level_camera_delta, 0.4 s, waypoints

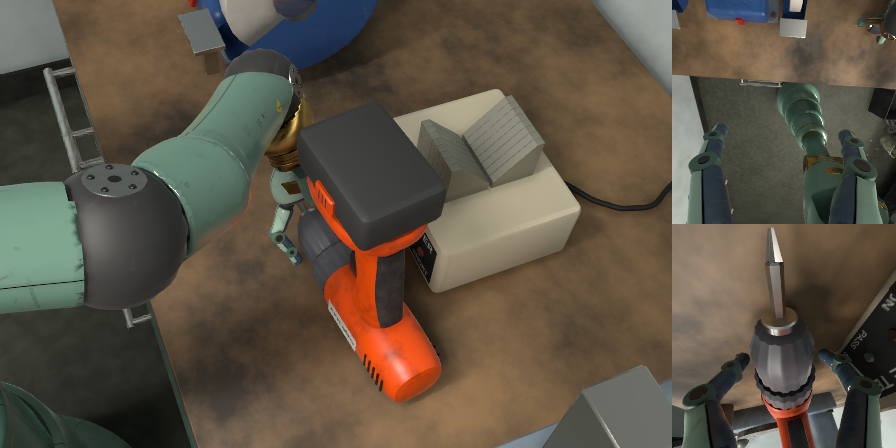R 16 682 448, 34 89 -30, 86 -17 48, 54, tips 0 -33 96, 0 32 97. L -235 383 624, 0 100 0, 38 0 -93, 83, tips 0 50 96, 0 -49 97. Camera 713, 3 82 57, 100 -4 0

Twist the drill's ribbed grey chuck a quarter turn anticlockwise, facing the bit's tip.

R497502498526498455501t500500500i500501500 L500500499500500500500
